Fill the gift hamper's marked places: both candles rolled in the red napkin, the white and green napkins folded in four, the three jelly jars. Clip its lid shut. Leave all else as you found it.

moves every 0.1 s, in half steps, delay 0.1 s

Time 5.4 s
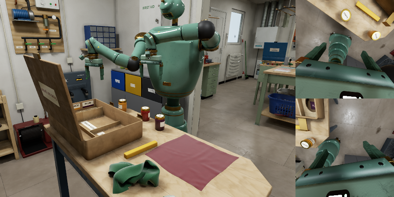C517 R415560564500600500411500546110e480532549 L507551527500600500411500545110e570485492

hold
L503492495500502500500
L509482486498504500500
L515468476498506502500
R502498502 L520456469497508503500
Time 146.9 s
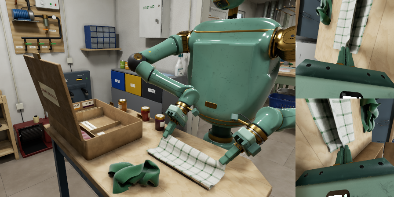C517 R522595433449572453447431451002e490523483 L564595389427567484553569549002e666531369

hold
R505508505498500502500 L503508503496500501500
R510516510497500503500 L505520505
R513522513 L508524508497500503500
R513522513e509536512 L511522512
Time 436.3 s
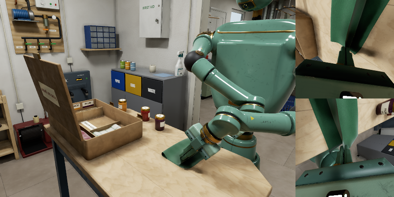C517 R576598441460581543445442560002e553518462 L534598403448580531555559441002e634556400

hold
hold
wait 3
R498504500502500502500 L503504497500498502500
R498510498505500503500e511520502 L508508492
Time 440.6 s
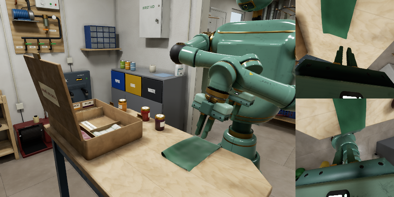C517 R588573436488598513433482572013e539510474 L548573397476597501568517428013e630539392

B459488501
B470492500
L497504495 B485496500
hold
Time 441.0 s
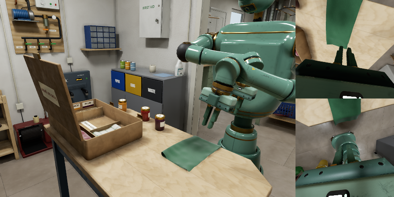C517 R597572450487598512433482572013e548510488 L557571411476597500568517428013e639539406

hold
hold
hold
hold
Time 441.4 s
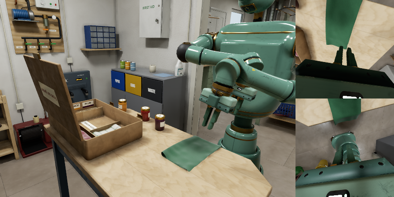C517 R597572450488598513433482572013e548510488 L557572411476597500568517429013e640539406

hold
hold
hold
hold
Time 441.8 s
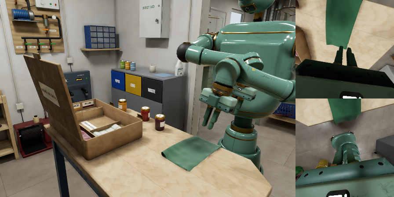C517 R597572450488598513433482572013e549510488 L557572411476597500568517429013e640539406

R495500503498494500500 L504498499500498502500
R488500503496490501500 L506500499503494503500
R483502506494484499500 L510500498503490505500
R477502507492478500500 L514500499504488507500
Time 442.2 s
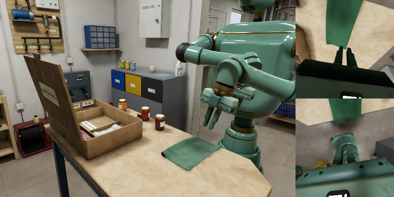C517 R595572450487599510430483569013e547511489 L557572410474597501570519431013e641539406

R471504509492472500500 L516500500504486509500
R469504509490470500505 L519502502505486511505
R469506509490470500500 L520502500505484511500
R471506509490470500505e472532541 L521502501507484511505
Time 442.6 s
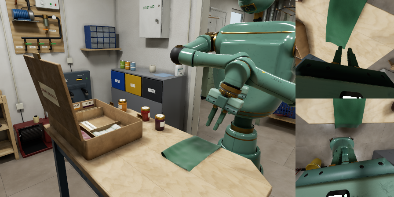C517 R589573452486599501417488555018e542514495 L561572410467594500575526439017e647542405

R473508508489468498500 L519502504507484511500
R473510508489468498505 L520504506507484511505
R474510510488468501500 L520506508507484511500
R476508510488470501506 L523506509507484511506
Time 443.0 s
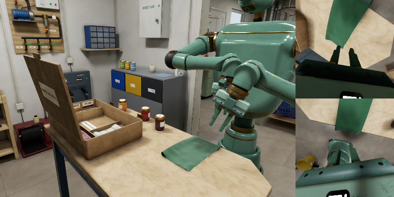C517 R583575453488599490407492535028e536521504 L565573411459591500579535449028e654546404

R480508511490470500500 L521506512505484511500
R482510510490470500505 L519506510505482511505
R486510509490468500500 L519506512507482511500
R488510511488468503505e492534547 L520506514507484511505
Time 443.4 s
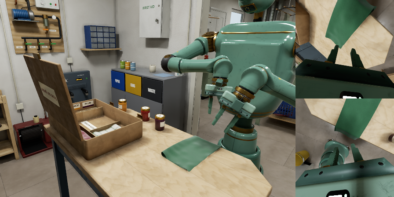C517 R579577455492598480401494513039e532527514 L569574413452588498581543461039e662551405

R490510510490470510500e498528535 L520506518505484511500
R490514512492472518505 L521508522505484511505
R490514510493472522500 L526510523507484511500
R492516510493470522505 L528512526507484511505e541528526
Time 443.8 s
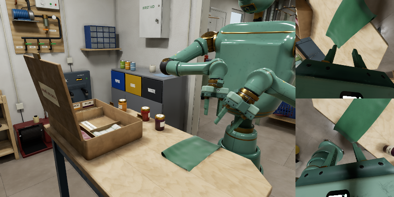C517 R577580457489595471401486492049e531532522 L573576417445584496581552473049e669555408

R492514510491470523500 L529512528507484511500
R490516512491472523505 L529514530505484511505
R492516510491472523500 L529516530505484511500
R494518510491472523505 L530516532505484511505
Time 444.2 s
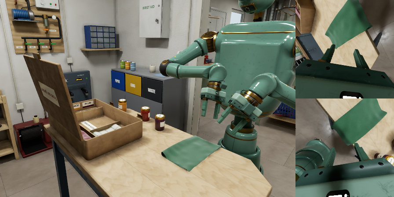C517 R575584459480590461410467471059e531536528 L580579424439579492579560486059e681561415

R494520508493472522500 L530518532507484511500
R494520508493472522500 L530520534507484511500
R495520507491472523500 L528520533505484511500
R497520507491470523500 L523520530505484511500
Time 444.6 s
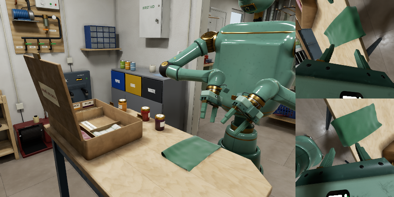C517 R573587460475584452423453458064e530537531 L586583430434574488575566496064e688565421

R497520505491470525500 L518522527507482511500
R497522503491474523500 L515524523507482511500
R498524500492484518500 L513526522505484511500
R498524498491492514500 L511532520505484511500
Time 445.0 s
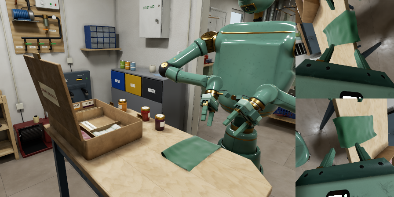C517 R573592461472576442441439448064e530538535 L589587435430569483569572508064e695568430

R500526498490498510500 L505538521505484511500
R498528498490500510500 L501542522505484511500
R498528498490500510500 L499542521507484511500
R498528498490500510500e512514497 L500542518507482511500
